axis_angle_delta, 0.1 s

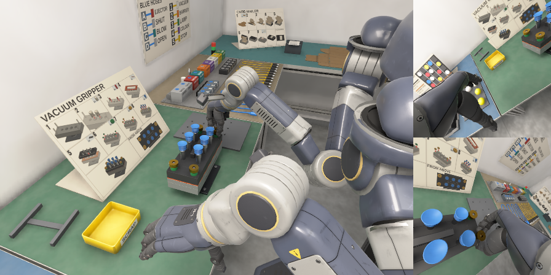R 466 -107 935, -1 0 -100, 74 -68 -1, 19, tips 15 29 125, 24 61 126, 6 63 125, -10 41 65, -21 39 59. L 336 357 999, 0 0 -100, -100 0 0, 96, tips 15 12 123, 21 -106 124, 4 -106 125, -13 -107 122, -28 -104 102. Base. Camera 210 572 1411, 32 -75 -57, -92 -40 0

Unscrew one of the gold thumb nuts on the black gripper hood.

right position: -0.1 0.0 0.1; rotation: 0.01 -0.02 1.00 25.1; gripper: 0.3; thumb: 0.2 2.1 -0.7; index: -0.2 -1.1 -0.4; middle: 0.0 -0.9 -0.4; ring: 0.0 0.0 -0.3; little: 0.1 0.0 -0.2
left position: 0.0 0.0 0.0
base: 0.0 0.0 0.0
